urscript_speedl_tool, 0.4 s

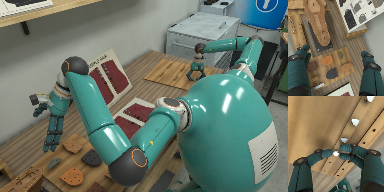R 350 770 1247, 0 100 0, 100 0 6, 15, tips 0 -17 129, 12 16 130, -12 15 130. L -319 482 489, -54 82 -18, -55 -19 81, 126, tips 0 75 145, 12 -74 147, -12 -74 147. Base. Camera 1611, 0 58 81, 100 0 0

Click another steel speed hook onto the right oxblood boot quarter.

speedl(in_tool([0.000, 0.000, 0.000, 0.00, 0.00, 0.00]), a=5) # right
rq_move(241) # right
set_thumb([0.000, 0.008, 0.002]) # right
set_index([0.000, -0.012, 0.003]) # right
set_middle([0.000, -0.009, 0.001]) # right
speedl(in_tool([0.000, 0.000, 0.000, 0.00, 0.00, 0.00]), a=5) # left
rq_move(0) # left
set_thumb([0.000, 0.000, 0.000]) # left
set_index([0.000, 0.000, 0.000]) # left
set_middle([0.000, 0.000, 0.000]) # left
set_base([0.000, 0.000, 0.000])
